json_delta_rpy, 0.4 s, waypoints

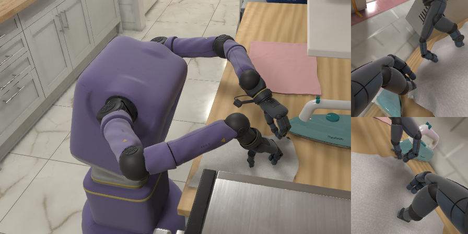R 644 -296 919, -1 0 -100, 88 48 -1, 53, tips 17 6 106, 26 74 107, 7 74 107. L 686 -178 941, 32 -23 -92, -72 58 -39, 2, tips 17 -31 106, 26 -49 107, 7 -49 107. Camera 656 -1144 1730, -25 76 -61, 96 27 -6

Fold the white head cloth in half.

{"right": {"position": {"x": 0.4, "y": -0.6, "z": -1.9}, "thumb": {"thumb_x": -0.4, "thumb_y": -0.6, "thumb_z": -0.4}, "index": {"index_x": 0.0, "index_y": 0.2, "index_z": 0.0}, "middle": {"middle_x": 0.0, "middle_y": 0.2, "middle_z": 0.0}}, "left": {"position": {"x": 18.7, "y": 1.6, "z": -17.2}, "rotation": {"roll": -0.4, "pitch": 0.3, "yaw": 11.3}, "grip": 0.02, "thumb": {"thumb_x": -0.1, "thumb_y": -0.1, "thumb_z": 0.0}}}
